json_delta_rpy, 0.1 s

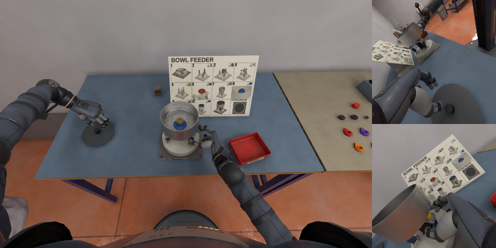R 468 -38 106, 46 83 -31, 88 -48 0, 46, tips 15 16 124, 24 77 125, 6 77 125, -10 40 66, -21 39 60. L 538 405 80, 0 0 -100, 10 100 0, 39, tips 15 -19 124, 24 -73 126, 6 -73 126, -10 -42 59, -22 -40 54. Base. Head 0 55. Camera 121 1 680, 57 0 -82, 0 -100 0

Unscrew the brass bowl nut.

{"left": {"position": {"x": -1.7, "y": -19.2, "z": 10.9}, "rotation": {"roll": 0.1, "pitch": -0.1, "yaw": -4.2}, "grip": 0.44, "ring": {"ring_x": 0.0, "ring_y": 0.9, "ring_z": 2.1}, "little": {"little_x": -0.1, "little_y": -0.7, "little_z": 1.2}}}
